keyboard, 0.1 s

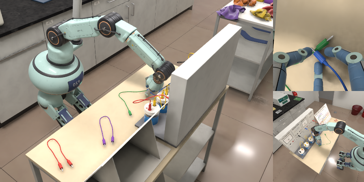R 94 961 1258, -24 84 49, 45 55 -70, 28, tips 0 -22 147, 19 11 147, -19 11 147. Base. Camera 984, 1 61 79, 100 -2 0

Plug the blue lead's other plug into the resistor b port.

> f1 x1 thumb 0 1 0 index -2 -1 0 middle 2 -1 0
